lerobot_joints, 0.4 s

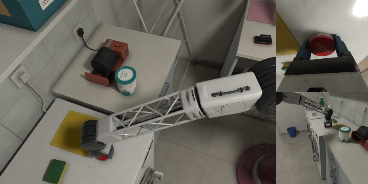R joints -25 47 10 60 0 63 109, 1048 485 7, 0 0 -100, -99 -12 0, 70. Camera 717 709 957, 27 -50 -82, -92 -38 -6
{"j1.pos": -25.3, "j2.pos": 47.4, "j3.pos": 9.5, "j4.pos": 60.1, "j5.pos": -0.2, "j6.pos": 63.2, "j7.pos": 108.8, "grip.pos": 75}

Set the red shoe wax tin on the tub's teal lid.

{"j1.pos": -25.2, "j2.pos": 45.7, "j3.pos": 8.6, "j4.pos": 59.8, "j5.pos": -0.2, "j6.pos": 66.1, "j7.pos": 108.6, "grip.pos": 64}
